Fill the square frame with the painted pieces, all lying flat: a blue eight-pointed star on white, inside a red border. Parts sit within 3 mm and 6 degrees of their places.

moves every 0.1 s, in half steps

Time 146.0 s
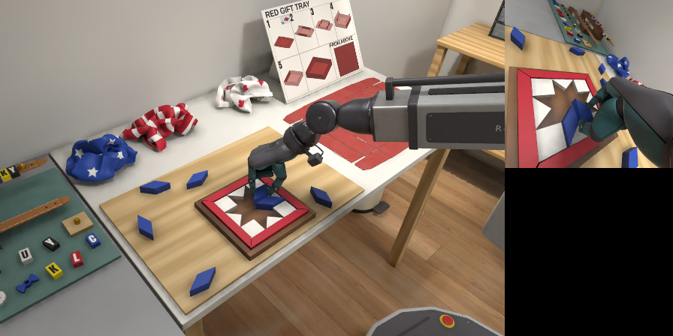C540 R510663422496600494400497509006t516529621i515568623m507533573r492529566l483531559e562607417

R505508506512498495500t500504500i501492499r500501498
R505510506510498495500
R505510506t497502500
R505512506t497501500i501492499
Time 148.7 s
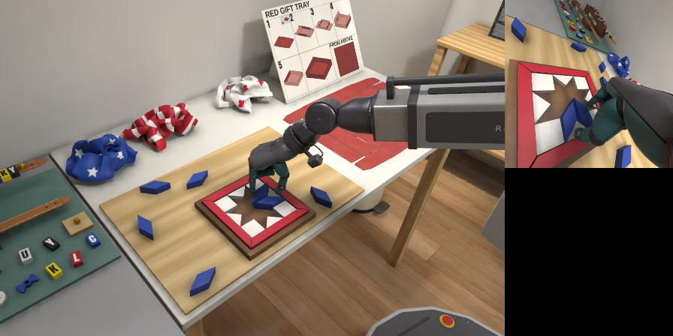C540 R511662423499600500400499508025t514513624i515574623m507533573r493529566l483531559e562605415

R500482500502502498500m500502506r499501506l500501505
R496492500503504492500t501507499m499502506r499501505l500501508
R492496501504508483500m499502505
R488498499505510475500m500501503r500501503
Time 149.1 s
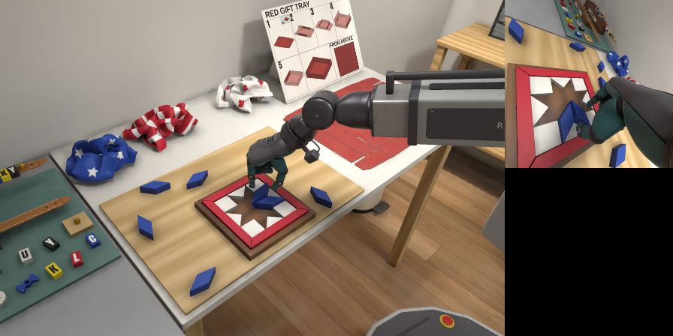C540 R510660422505600502401505511018t515522622i515573623m506535581r491531574l482532566e558601414

R486500497507512471500m500501503r500501503l500501504
R484502498507514471500m500501503l500501502
R490502499506512479500r500500502l500501502
R496500500503506490500m500501502
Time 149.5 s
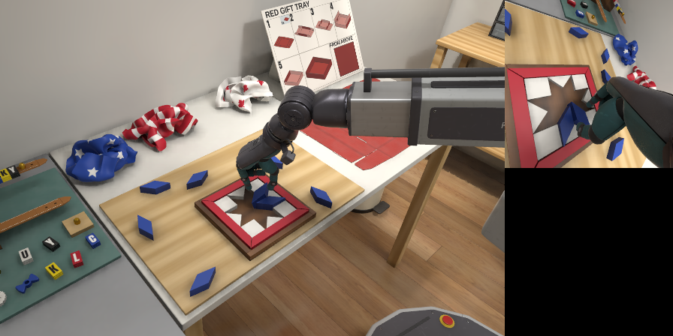C540 R508660422524597505405523521018t515522622i515573623m506536584r491532577l482532569e547599410

Rm500500502
R500500502m500500502
hold
hold
Rl500500501
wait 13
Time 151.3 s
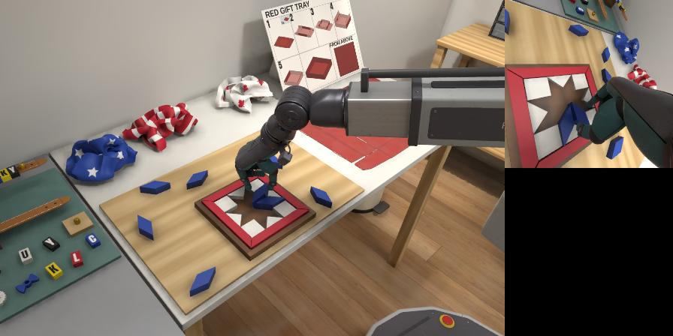C540 R508660421526596505405524521018t515522622i515573623m506536587r492531578l481532570e546599410

R498508504493498491500
R499518506488498485500
R501522508491498489500
R504520504
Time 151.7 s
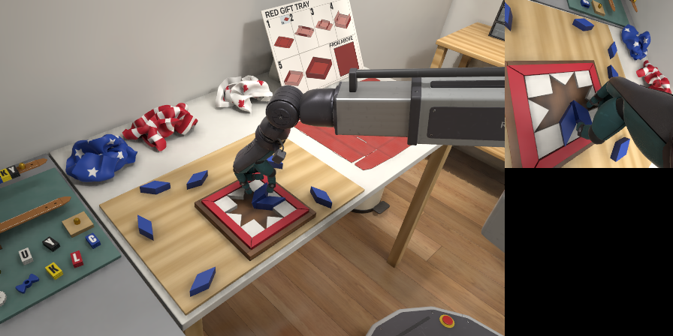C540 R508663422532595500407532518018t515522622i515573623m506536587r492531578l481532570e542601413

R506514501
R504510502
hold
hold
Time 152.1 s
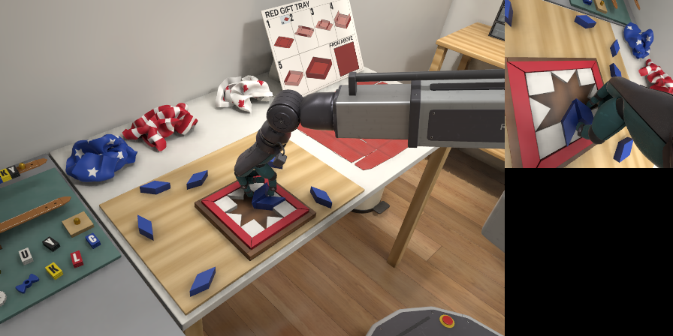C540 R509665422533594500407532518018t515522622i515573623m506536587r492531578l481532570e542603413

Rt499502500i500493500
Rt500505500i501490499
hold
Rt500505500i501494499
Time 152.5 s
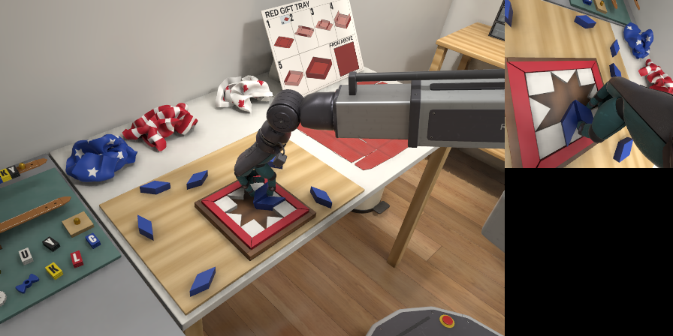C540 R509665422533594500407532518011t515525622i516565623m506536587r492531578l481532570e542603413

Rt500501499i500502500
Rt500506498i500497499m500499498r500499498l501500499
Rt501508497i501494499m500498496r500499496l502499496
Rt501507498
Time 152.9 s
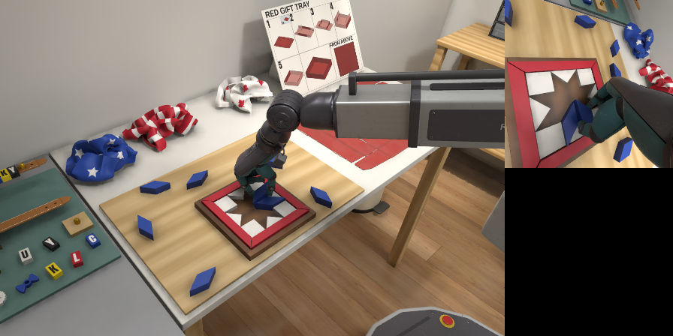C540 R509665422533594500407532518009t515527621i516566622m506535584r492531576l482532568e542603413

Rm500498496r500499496l502499496
Rm500498496r500499496l501499496
Rm500498496r500499496l501499496
Ri500494499m500499496r500499496l501499496
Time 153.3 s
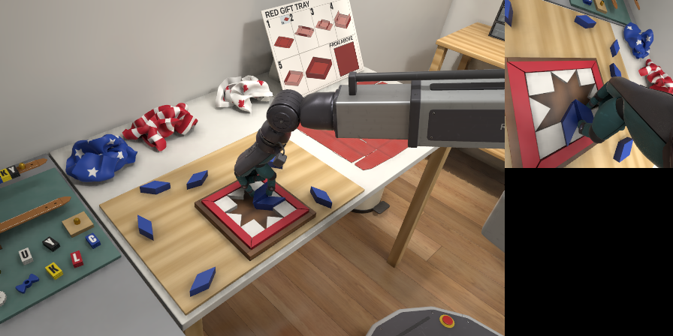C540 R509665422533594500407532518008t515527621i516566623m506533580r492530572l483531563e542603413

R502492502m500499496r500499496l501500497
R502482502m500499496r500499496
R500474502
R500472502m500500497r500500496l500501499
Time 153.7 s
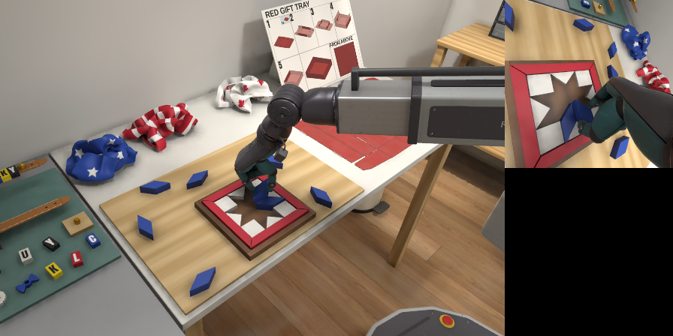C540 R509662422533594500407532518007t515527621i515566623m507532576r492529569l484531560e543600413

R500478502500500504500
R502490502501498510500
R502496502502496518500m500500498r500500497
R502498502503494524500
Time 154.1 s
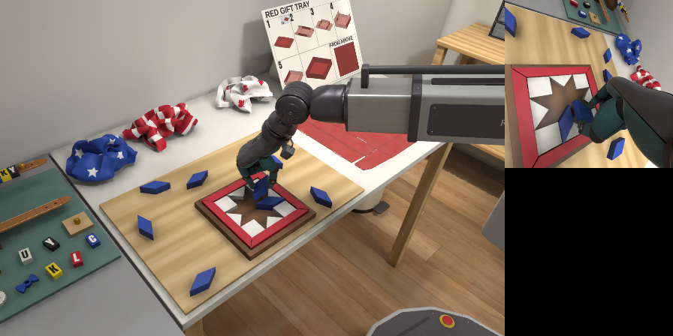C540 R509659422524597502404523517008t515527621i515566623m507532574r492529566l483531559e546598413

R502498500503492530500
R504498500501492532500
R504498500501496524500
R502500502501498512500
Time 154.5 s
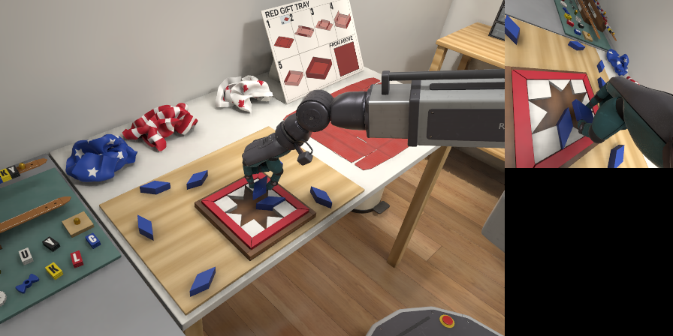C540 R509659421505600504401505513007t515527621i515566623m507532573r492529566l483531559e556601412

hold
hold
Rt500505499i501493499r499501498
hold
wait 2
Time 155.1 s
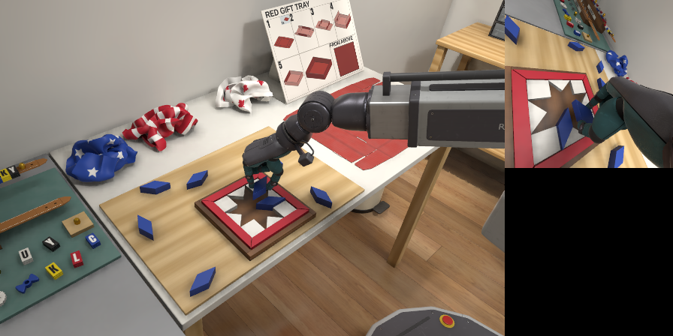C540 R509659421505600504401504512008t515526622i515565623m507532573r492529566l483531558e557601412

hold
R500506502
R500512502502500498500
R500512502
R502510502500500500500
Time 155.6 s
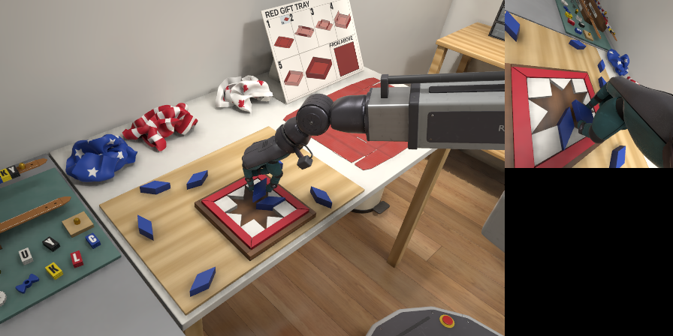C540 R508661421506600505401505512008t515526622i515565623m507532573r492529566l483531558e556603411

R502510502498500500500
R502510502496500502500
R502506502492500503500
R506502501488500505500
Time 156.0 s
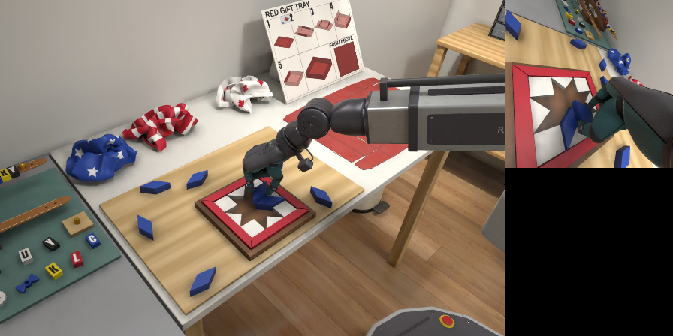C540 R509663421504600502401504512008t515526622i515565623m507532573r492529566l483531558e557604412

R507502505485500510500
R505502508483500510500
R503504506487500507500
R500506504
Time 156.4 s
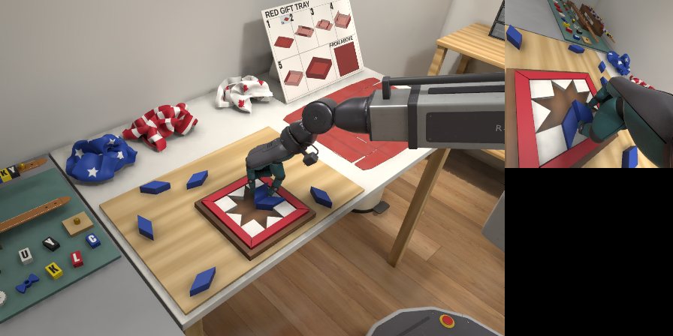C540 R509663421499600492401499512008t515526621i515565623m507532573r492529566l483531558e560606417

R500508502
R500510502500500498500
R502512502506500495500
R502512502512498495500
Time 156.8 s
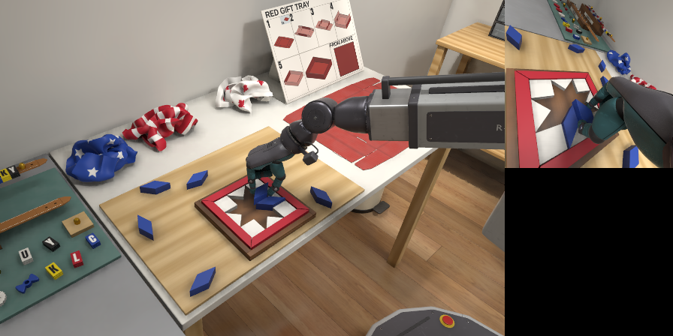C540 R510664421500600493401501512007t516527621i515566623m507532573r492529566l483531558e560606417

R504514504512496497500t498504500
R505514506510498497500
R505516506t499505500i501494499
R505518506t499503500i501495499r500500499
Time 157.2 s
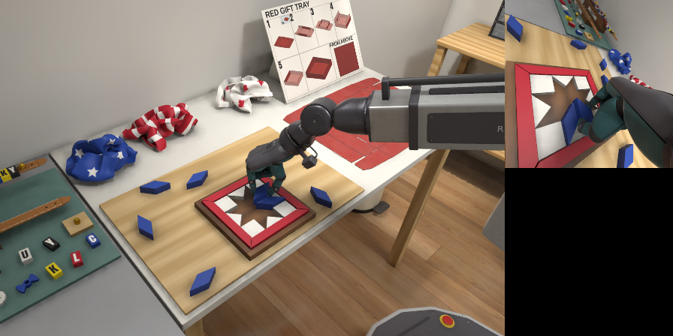C540 R510664422503600499401503511006t518529620i515567623m507532573r492529566l483531558e559606415

Rt499501500i500498500l501500500
Rt499499501i500499500r499500500l500500499
Rt498497501i500499500r499500500l499500500
Ri500499500r499500500l500500501
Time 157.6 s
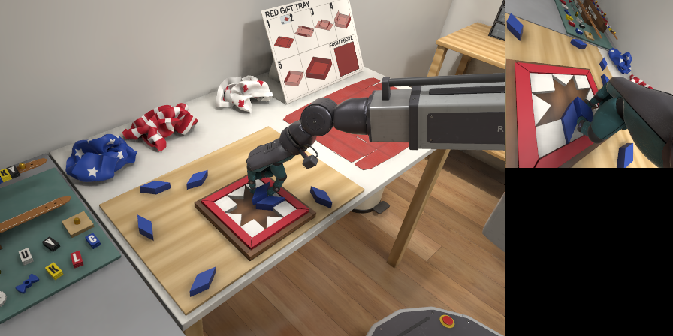C540 R511664422503600499401503511006t520530619i515570623m507532573r491529566l482531558e559606415

Rt498496501r501500500l501500501
Rt497494502i500501500r501500500l501500500
Rt496489503i500505500m500501503r500500503l500500502
Rt495486504i500506500m500502507l500499506
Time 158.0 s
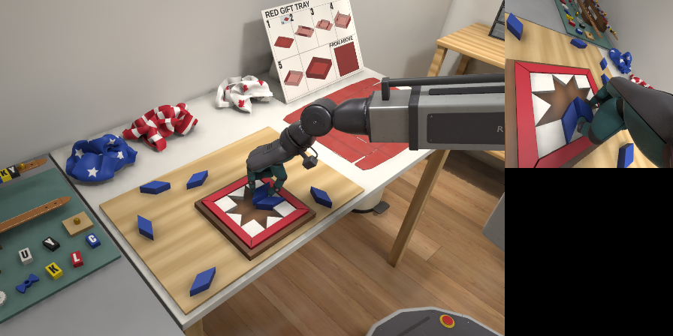C540 R511664422503600499401503511007t520529618i515571623m507532573r492529566l483531558e559606415

Rt493484505m500501505l500500505
Rt492481505i500501500m500500507r500501503l500501508
Rt492480505m500501506r500501503
Rt491478504r500501503l500501506
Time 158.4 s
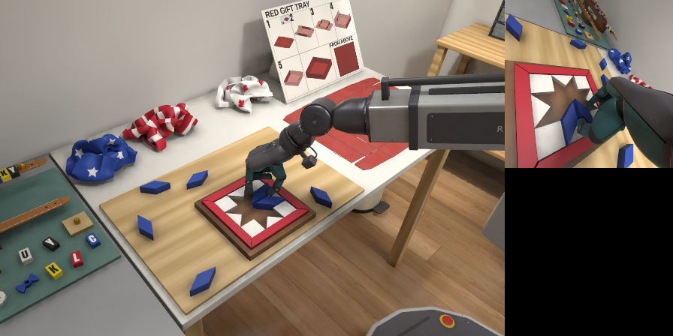C540 R510664422503600499401503511012t518527620i515575623m507533581r492530572l482531566e559606415

Rt491476504r500501503l501501504
Rt490474503m500501503r500501503l501501504
Rt490473503m499501503r500501503l500501502
Rt489472502l500501502
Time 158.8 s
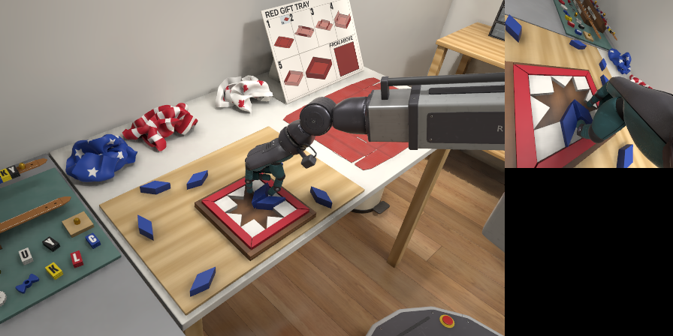C540 R510664422503600499401503511015t517525621i515575623m507535585r492531576l482532569e558605415

Rt490472501m500501501
Rt491472500
Rt500501499
R504504504500498502500t501505499
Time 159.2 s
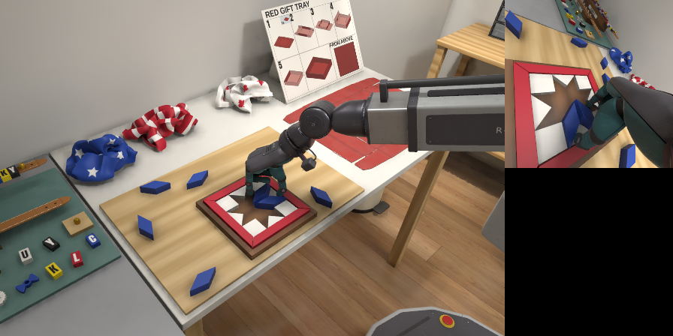C540 R510666422503600499401503511034t511506623i515575623m507536586r492532578l481533570e559607415

Rt502507499
Rt502507499
R500502502t502508499
Rt502509499
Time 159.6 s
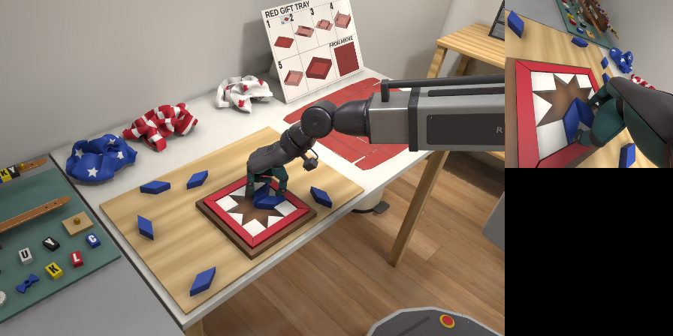C540 R511666422503600499401503510028t513512622i515575623m507536586r492532578l481533570e559607415

R500494502t503508499
R500484502t503508499
R500474502t501503500
R500470502t500497501i500499500
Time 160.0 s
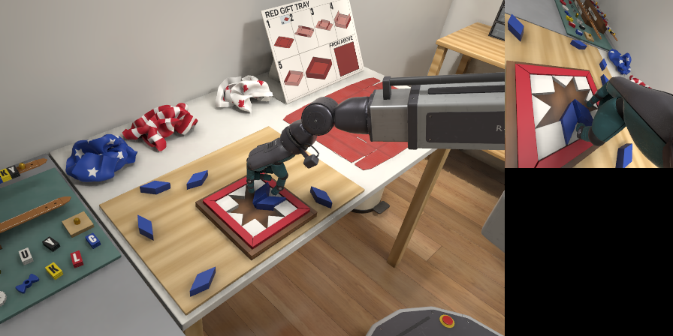C540 R511663422503600499401503510020t516521621i515575623m507536586r492532578l481533570e560605415

R498478502500500496500t500499501
R496490502501502492500t500502501
R492498503500504484500t500503500
R490498501499506476500
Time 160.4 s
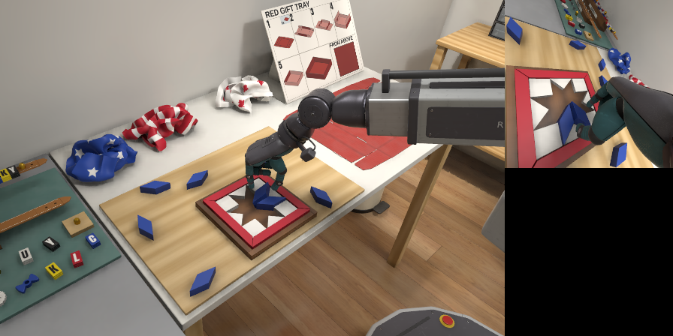C540 R510660422509600499401509512019t515521622i515574623m507536586r492532578l481533570e556601415

R486500501501508470500
R486502503501508468500
R488502503501506476500
R494500503501504486500
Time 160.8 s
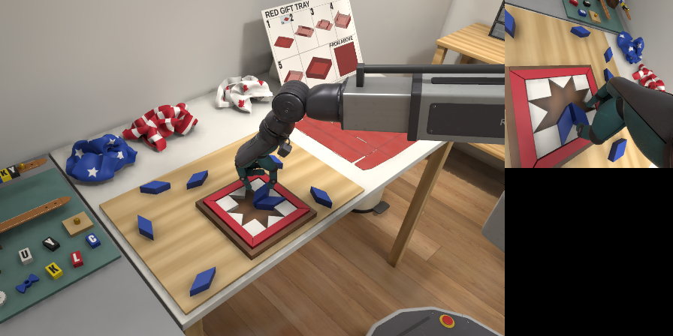C540 R508660422529596499406529517018t515521622i515574623m507536586r492532578l481533570e544599414

hold
hold
hold
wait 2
R500506502502500496500
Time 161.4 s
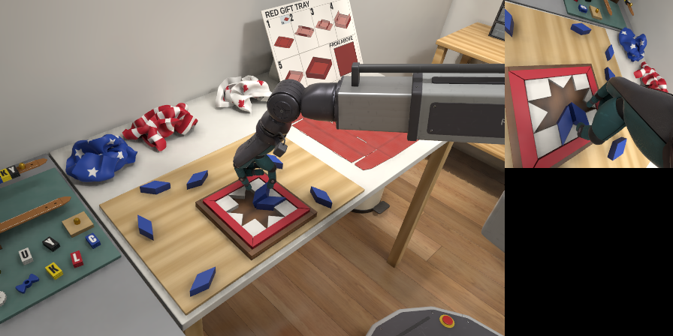C540 R508660422532595499407531518018t515521622i515574623m507536586r492532578l481533570e542598414

R500512502501500494500
R504518502502500496500
R508520503
R506514503
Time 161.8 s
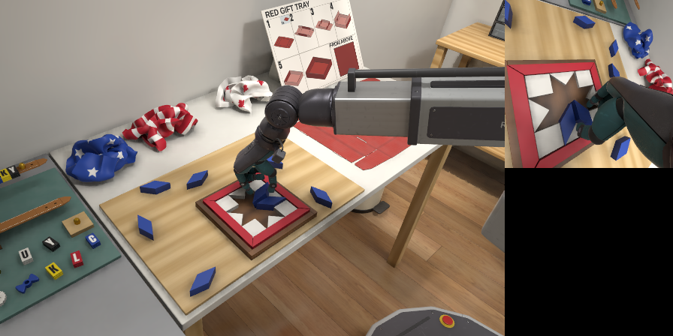C540 R509663422534594500408534518018t515521622i515574623m507536586r492532578l481533570e541601414

R502508502
R502504502
hold
Rt500501500i500495500
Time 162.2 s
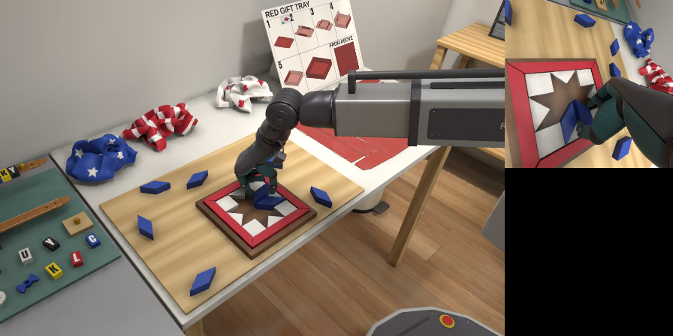C540 R509665422534594500408533518018t515521622i515574623m507536586r492532578l481533570e542602414

Rt500504500i500492500
Ri500492499
Rt500505500i501493499
Rt500504500
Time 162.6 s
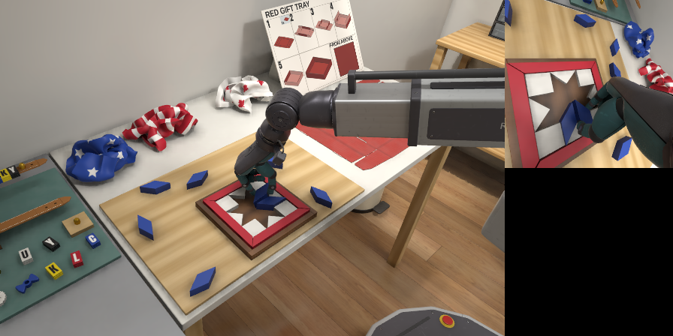C540 R509665422534594500408533518011t515525622i515566622m507536586r492532578l481533570e542602414

Rt500501499i500502500
Rt500505499i500498500m500500498r500499498l501500499
Rt500507498i500495499m500498496r500499496l502499496
Ri501493499m500498496
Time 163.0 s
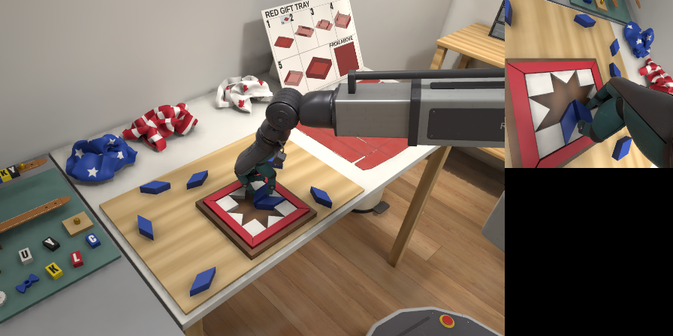C540 R509665422534594500408533518009t515527622i515567623m507536585r492531576l482532569e542602414

Ri501492499m500498496r500499496l502499496
Rt501506499m500498496r500499496l501499496
Rm500498496r500499496l501499496
Rm500499496r500499496l501499496
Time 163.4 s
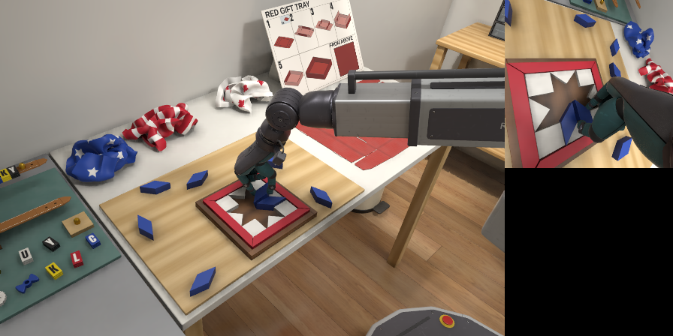C540 R509665422534594500408533518008t515526622i516565623m507533580r492530572l483531564e542602414

R500498502t501507498m500499496r500499496l501500497
R500490502
R500482502i501495499m500500497r500499496l501501498
R500474502
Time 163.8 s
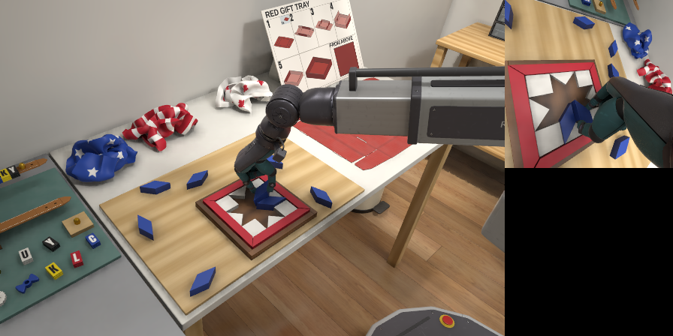C540 R509663422534594500408533518007t515526622i516565623m507532576r492529569l483531560e542600414

R502470502
R502478502500500504500m500500497r499500497
R502492502501498508500
R502496502502494516500
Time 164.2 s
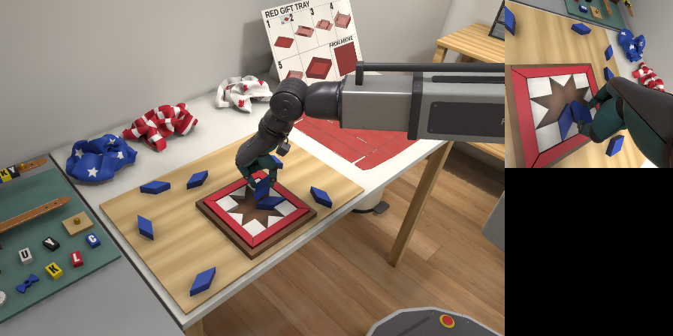C540 R509659422530595501406529517008t516526622i516565623m507533573r492529566l483531559e544597413

R502496502505492526500
R504498500505492532500
R506500499505492532500
R504498502502494522500
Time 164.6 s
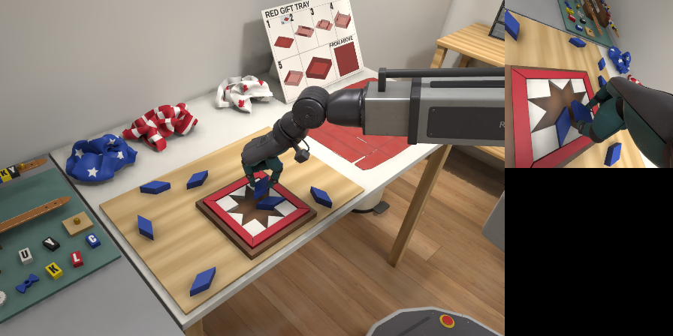C540 R509658422509599506401509512008t516526622i516565623m507533572r492529566l483531559e554599412

R502500502501498512500
R500500502
hold
hold
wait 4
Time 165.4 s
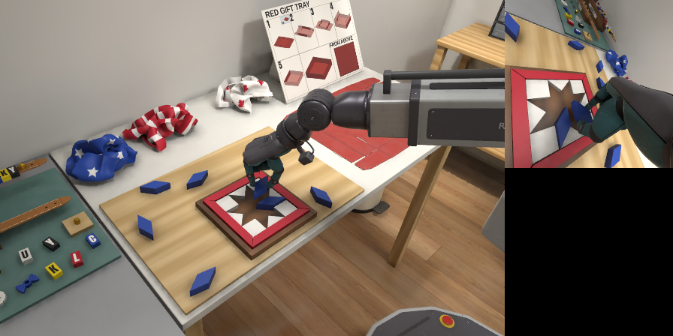C540 R509658422506600506401505512008t516526622i516565623m507533572r492529566l483531559e557600411

R502506504496494502500
R504512504494490503500
R503512506494492503500
R500510504496498502500
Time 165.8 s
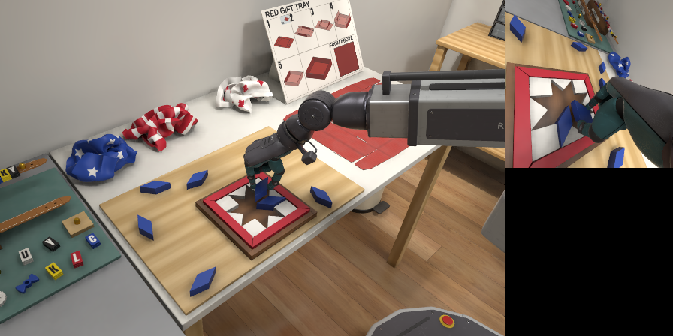C540 R509660422505600504400504507008t516526622i516565623m507533572r492529566l483531559e558602414

R500510504
R502510502496500502500
R504506502492500503500
R506502503488500505500
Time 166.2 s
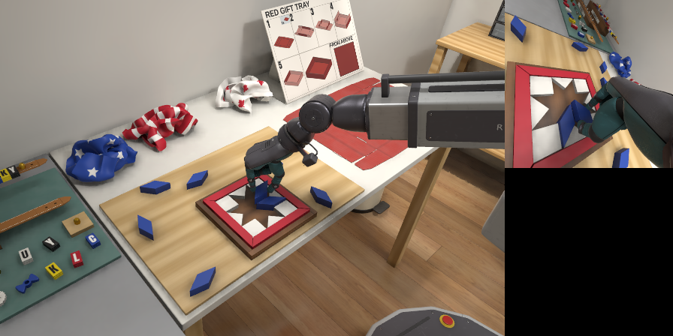C540 R510662422503600501400503507008t516526622i516565623m507533572r492529566l483531559e558604415

R507502505485500508500
R507502507483500510500
R503504506487500507500
R503506506
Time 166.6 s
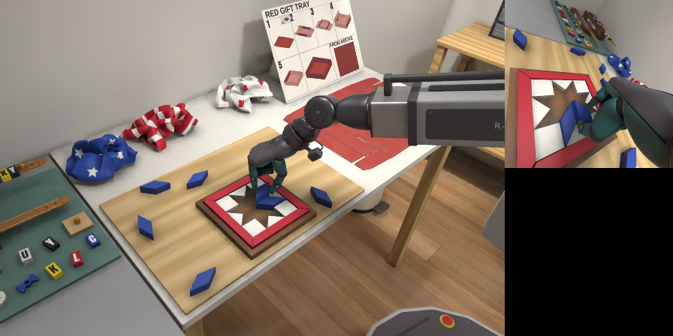C540 R510663422497599490400498507008t516526622i516565623m507533572r492529566l483531559e561606419

R500506504t502507498i500495499r500501498l500500501
R500506502
R502504500506500495500
R502504500511500493500
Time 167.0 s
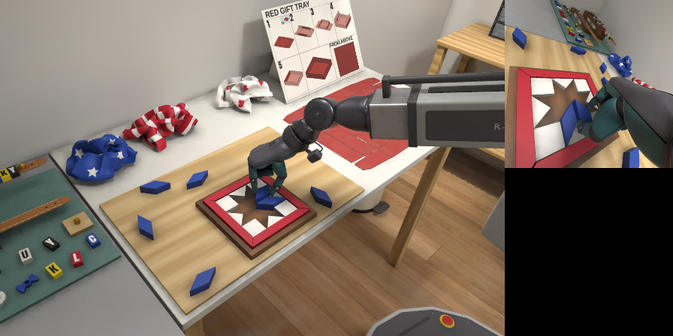C540 R510664423498600491400499507008t517526622i515565623m507533572r492529566l483531559e561607419

R502502502512500495500
R503502506508500497500
R505502506
R502504504t500505499i500496499l501500500
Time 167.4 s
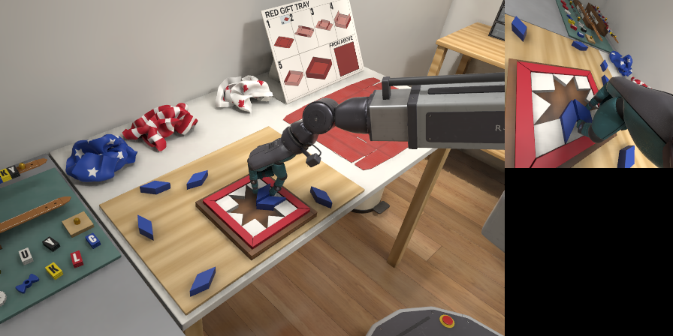C540 R511665423501600497400501507008t517526622i515565623m507533572r492529566l483531559e561607417

Rt500502500i500499500r500500499
Rt500499500i500499500r500500501l500500501
Rt500499500i500500501r500500501l500500501
Rt500498500r499500500
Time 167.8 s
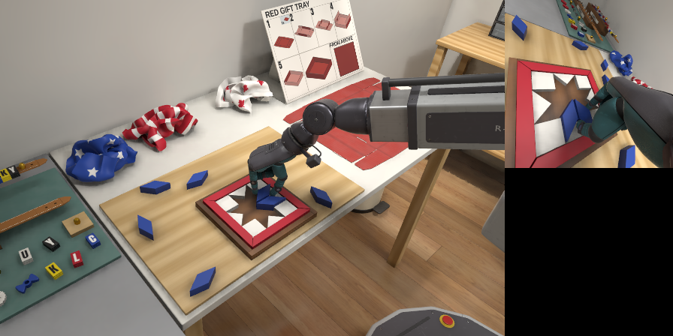C540 R511665423501600497400501507009t517525622i515566623m507532572r492529567l482531559e561607417

Ri500501500r500500499
Rt500497500i500503500
Rt500494500i500509500m500501503r500500503l500500502
Rt499495500m500502506r499501505l500501504
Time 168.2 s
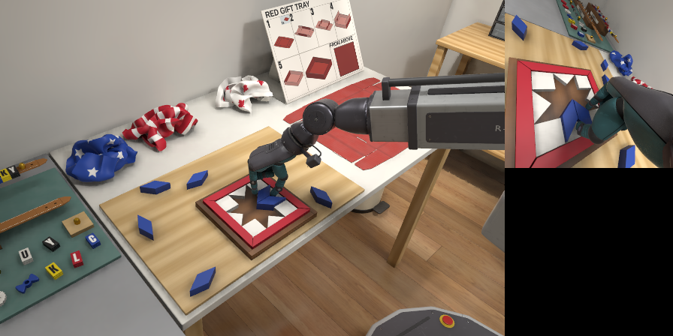C540 R511665423501600497400501507014t517522622i515569623m507533573r492529567l482531559e561607417

Rt499497500m500501506r499501506l500501508
Rt499500500m500501504r499502505l500501505
Rt499501500m500501507r500501503
Rr500501503l500500505
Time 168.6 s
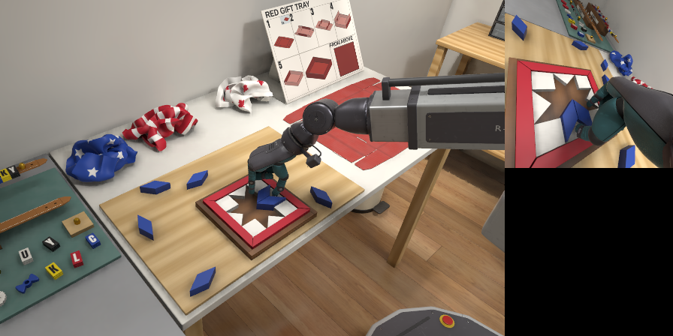C540 R511665423501600497400501507020t516520622i515575623m507534580r491531574l482532565e561607417

Rm499502507l500500505
Rm499501503r500500502
Rm499501503r500500502l501501502
Rm500501501
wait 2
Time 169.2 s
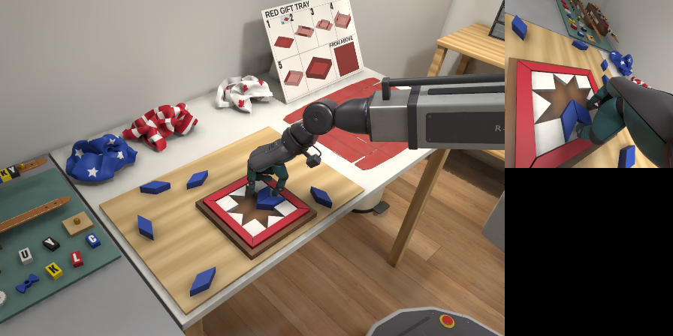C540 R511665423501600497400501507021t515520622i515575623m506536587r491532578l482532570e561607417

hold
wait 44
R502486502
R502474504500498500500t500501500i500498500
R504474520502490500500i500499500
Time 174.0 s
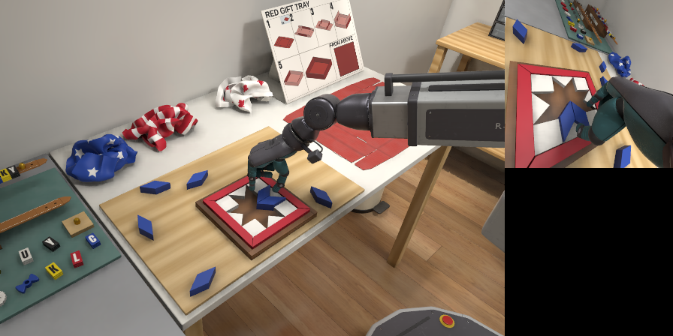C540 R511662423501600498400501505020t515520622i515575623m506536587r491532578l482532570e561605417

R508482541502480500500
R514482577500462502500
R519486609500446504500
R524506632500434504500
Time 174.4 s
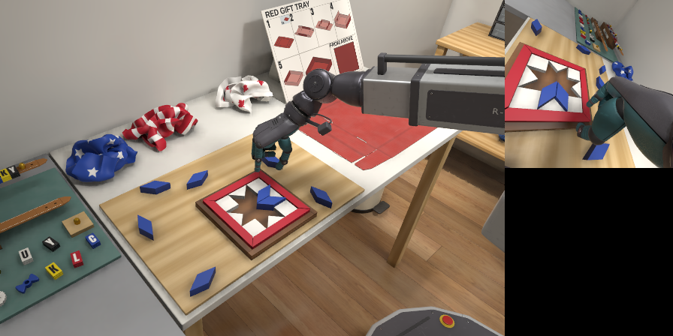C540 R514659438500600499402500481019t515521622i515574623m506537587r491532578l482532570e561602435

R524524634500432504500
R518524597500452502500
R509516551500474502500
R504508518500490500500
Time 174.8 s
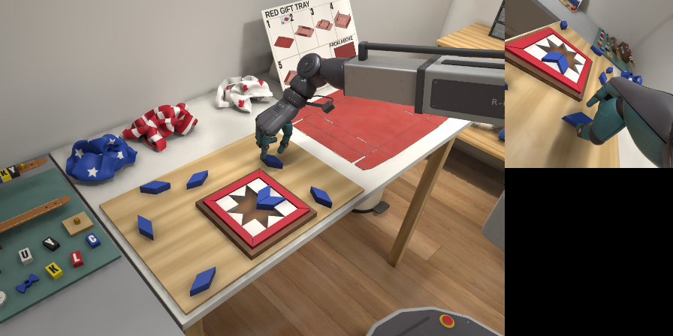C540 R517663458497600499415497447019t515521622i515574623m506537587r491532578l482532570e558607460

hold
hold
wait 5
R500498500
hold
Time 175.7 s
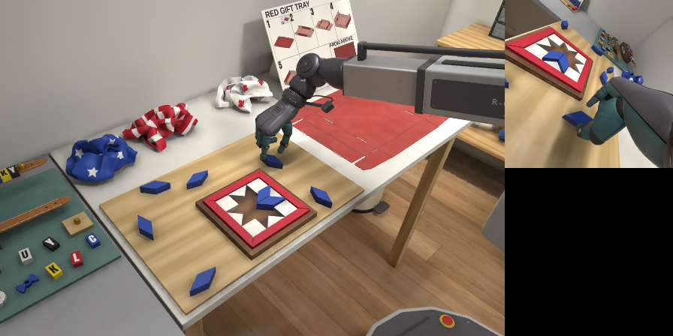C540 R517663458498600499416498447019t515521622i515574623m506537587r491532578l482532570e558607461

hold
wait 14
R504504504
R506508503
R504512504
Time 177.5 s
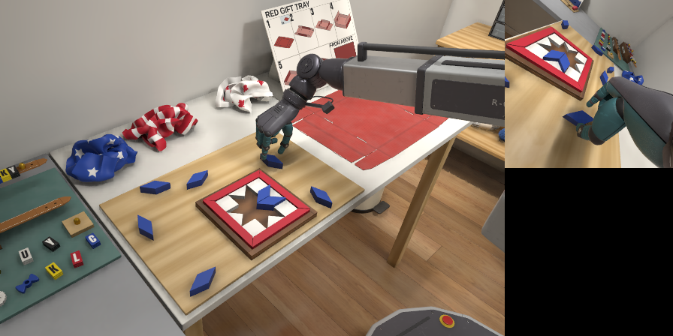C540 R518664458498600499416498447019t515521622i515574623m506537587r491532578l482532570e558608461

R502514502
R502514502
R502512502
R500510502
